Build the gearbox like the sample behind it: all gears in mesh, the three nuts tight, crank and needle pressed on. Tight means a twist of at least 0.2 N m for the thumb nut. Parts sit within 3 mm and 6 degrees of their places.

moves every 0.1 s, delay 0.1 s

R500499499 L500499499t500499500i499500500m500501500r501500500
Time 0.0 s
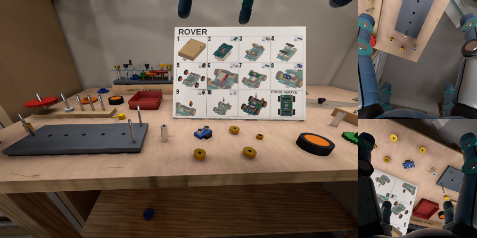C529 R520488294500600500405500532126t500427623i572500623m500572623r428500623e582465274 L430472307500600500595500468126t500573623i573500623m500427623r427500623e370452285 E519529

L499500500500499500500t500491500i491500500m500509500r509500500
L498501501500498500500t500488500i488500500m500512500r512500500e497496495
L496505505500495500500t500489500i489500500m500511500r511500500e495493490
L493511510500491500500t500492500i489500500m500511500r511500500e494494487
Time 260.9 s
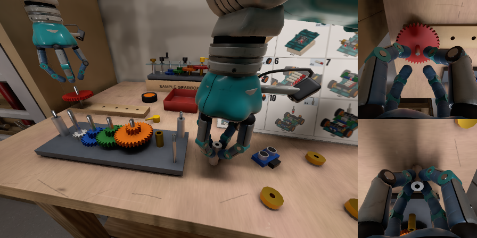C531 R516539290500600500418500442010t500488623i512500623m500512623r488500624e587487299 L421522345500600500581500558027t500520623i521500623m500480623r479500623e390473280 E495531

R500493500
R500490500
R500486500
R501481499
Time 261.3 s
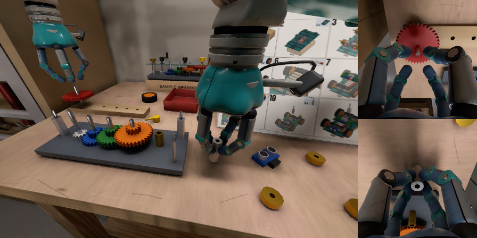C531 R516537290500600500418500442010t500488623i512500623m500512623r488500624e587485300 L421522345500600500581500558027t500520623i521500623m500480623r479500623e390473280 E495531

R501475499
R500471499
R497470500
R494472499
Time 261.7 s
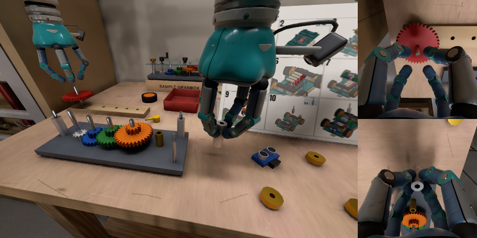C531 R516527290500600500418500442010t500488623i512500623m500512623r488500624e587480301 L421522345500600500581500558027t500520623i521500623m500480623r479500623e390473280 E495531

R491475497
R487481495
R482487494
R478492494
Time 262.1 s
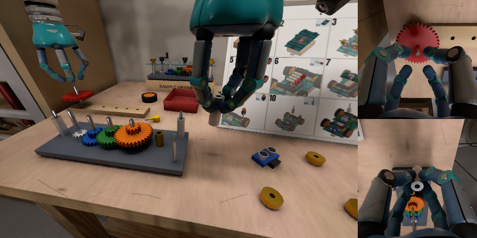C531 R512517289500600500418500442010t500488623i512500623m500512623r488500624e582473302 L421522345500600500581500558027t500520623i521500623m500480623r479500623e390473280 E495531

R476495494
R478497495
R481499496
R486501496
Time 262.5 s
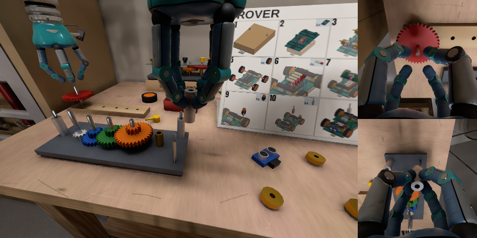C531 R502515287501600500418500442010t500488623i512500623m500512623r488500624e572472303 L421522345500600500581500558027t500520623i521500623m500480623r479500623e390473280 E495531

R492503497
R496503498
R499503499
R500503499
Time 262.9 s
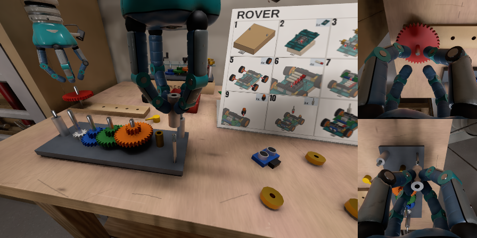C531 R498516286500600500418500442010t500488623i512500623m500512623r488500624e567472303 L421522345500600500581500558027t500520623i521500623m500480623r479500623e390473280 E495531

R501502499
hold
hold
hold
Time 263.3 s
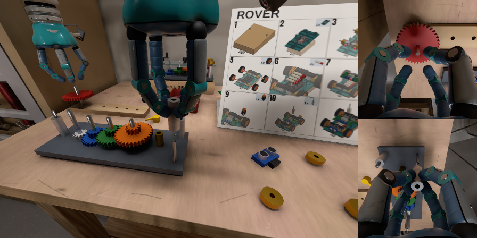C531 R498517286500600500418500442010t500488623i512500623m500512623r488500624e567473303 L421522345500600500581500558027t500520623i521500623m500480623r479500623e390473280 E495531

R500499499
R500500499
R500501499
R500502499m499488494r513499493
R500502499
R500501499
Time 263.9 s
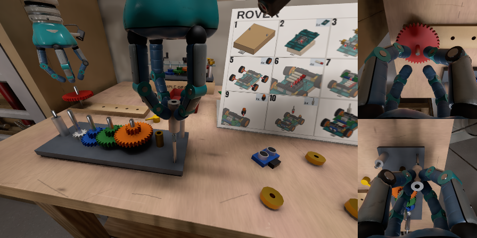C531 R498518286500600500418500442010t500488623i512500623m500512623r488500624e567474303 L421522345500600500581500558027t500520623i521500623m500480623r479500623e390473280 E495531

R499501499
hold
hold
hold
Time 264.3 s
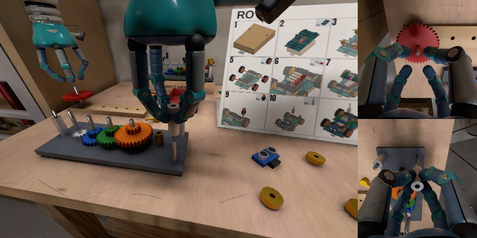C531 R498519286500600500418500442010t500488623i512500623m500512624r488500623e567474303 L421522345500600500581500558027t500520623i521500623m500480623r479500623e390473280 E495531

R500499499
hold
Ri490499495m499488494r513499493
R500500499i490499495m499488494r513499493
Ri490499495m499488494r513499493
R500501499i490499495m499488494r513499493
R500501499i490499495m499488494r513499493
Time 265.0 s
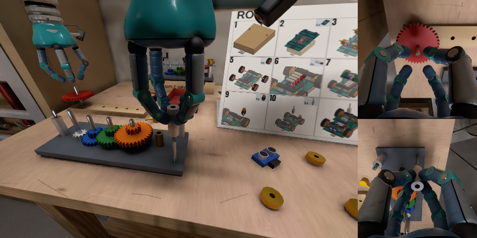C531 R498520286500600500418500442010t500488623i512500623m500512624r488500623e567475303 L421522345500600500581500558027t500520623i521500623m500480623r479500623e390473280 E495531

R500501499i490499495m499488494r513499493
R500501499i490499495m499488494r513499493
R500501499i490499495m499488494r513499493
R501501499i490499495m499488494r513499493
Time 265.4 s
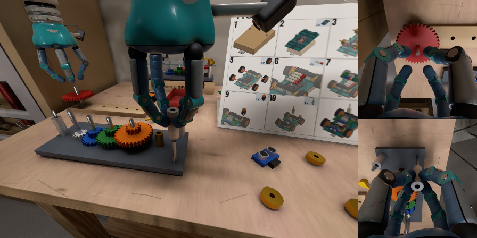C531 R497521286500600500418500442010t500488623i512500623m500512624r488500623e567475303 L421522345500600500581500558027t500520623i521500623m500480623r479500623e390473280 E495531

Ri490499495m499488494r513499493
Ri490499495m499488494r513499493
R500499499i490499495m499488494r513499493
Ri490499495m498488494r513499493
Ri490499495m498488494r513499493
Ri490499495m498488494r513499493
Ri490499495m498488494r513499493
Ri490499495m498488494r513499493
R500500499i490499495m498488494r513499493
R500501498i490499495m498488494r513499493
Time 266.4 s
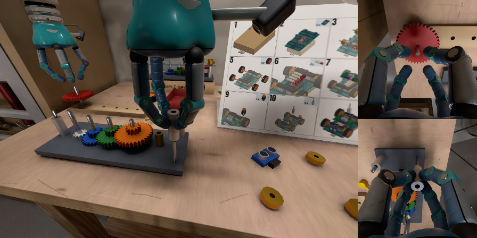C531 R498522286500600500418500442010t500488623i512500623m500512624r488500623e567476303 L421522345500600500581500558027t500520623i521500623m500480623r479500623e390473280 E495531

R501503498i490499495m498488494r513499493
R501504499i490499495m498488494r513499493
R500506499i490499495m498488494r513499493
R499508499i490499495m498488494r513499493
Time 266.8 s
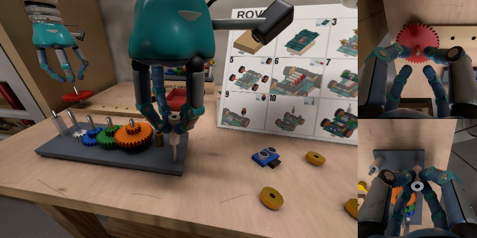C531 R498524286500600500418500442010t500488623i512500623m500512624r488500623e568477303 L421522345500600500581500558027t500520623i521500623m500480623r479500623e390473280 E495531

R499508499i490499495m498488494r513499493
R500508499i490499495m498488494r513499493
R500509499i490499495m498488494r513499493
R500509499i490499495m498488494r513499493
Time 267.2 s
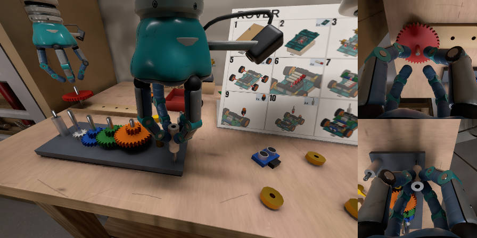C531 R498528286500600500418500442010t500488623i512500623m500512624r488500623e568479303 L421522345500600500581500558027t500520623i521500623m500480623r479500623e390473280 E495531

R500509499i490499495m498488494r513499493
R500508499i490499495m498488494r513499493
R500508499i490499495m498488494r513499493
R500507499i490499495m498488494r513499493
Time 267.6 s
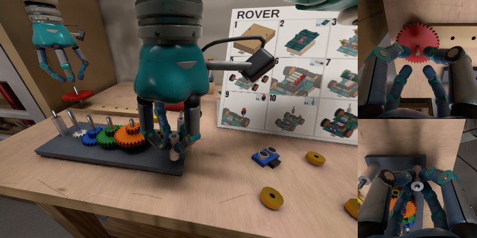C531 R498532286500600500418500442010t500488623i512500623m500512624r488500623e568482303 L421522345500600500581500558027t500520623i521500623m500480623r479500623e390473280 E495531

R500505498i490499495m498488494r513499493
R500503498i490499495m498488494r513499493
R500502498i490499495m498488494r514499492
Rt500510495i488499494m498487493r515499492
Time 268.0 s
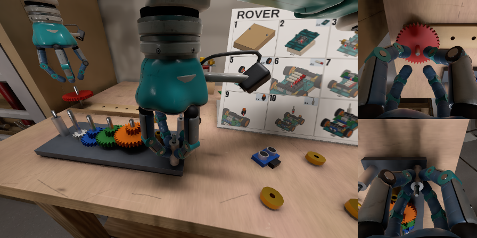C531 R498535286500600500418500442010t500488623i512500623m500512624r488500623e568483302 L421522345500600500581500558027t500520623i521500623m500480623r479500623e390473280 E495531

Rt500511494i487499493m498485492r516499491
R500500499t500512493i485499491m498483490r518499489
Ri485499492m498484491r518499489
Ri485499492m498484491r518499490
Ri486499492m498484491r518499490
Ri485499492m498484491r517499490
Rt500509495i489499494m498487493r514499492
Rt500503499i496500498m499496498r505500498
Rt500499500i501500500m500501500r499500500
Rt500498500i502500500m500502500r498500500
Rt500497500i503500500m500503500r497500500
Rt500496500i504500500m500504500r496500500
Rt500492500i508500500m500508500r492500500
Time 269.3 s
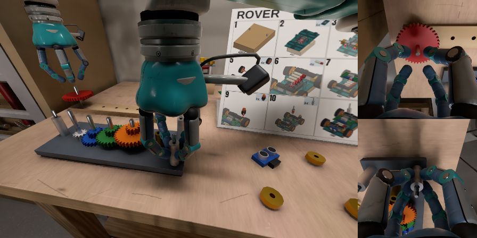C531 R498535286500600500419500442015t500485623i514500623m500514623r486500624e568484302 L421522345500600500581500558027t500520623i521500623m500480623r479500623e390473280 E495531

Rt500494500
hold
hold
hold
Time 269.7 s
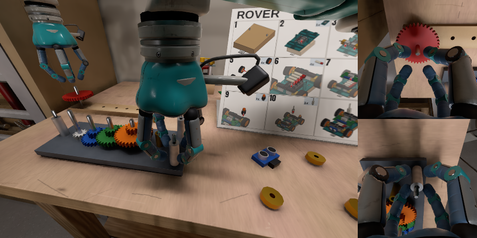C531 R498535286500600500418500442029t500478623i521500623m500521623r479500624e568484302 L421522345500600500581500558027t500520623i521500623m500480623r479500623e390473280 E495531

hold
R500498499
R500495499
R501491499
R501485499
R500479500
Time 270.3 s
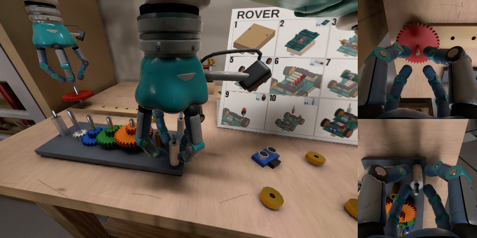C531 R498534286500600500418500442030t500478623i522500623m500521624r478500624e568483302 L421522345500600500581500558027t500520623i521500623m500480623r479500623e390473280 E495531

R500477500
R501478499
R500483499
R500489499
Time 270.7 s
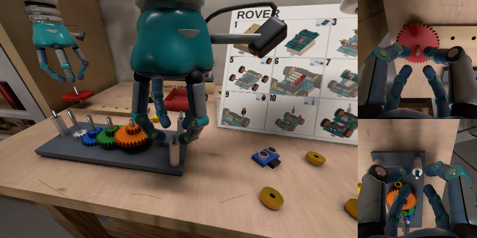C531 R498525286500600500418500442030t500478623i522500623m500521624r478500624e568478303 L421522345500600500581500558027t500520623i521500623m500480623r479500623e390473280 E495531

R500494499
hold
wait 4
R500500499
hold
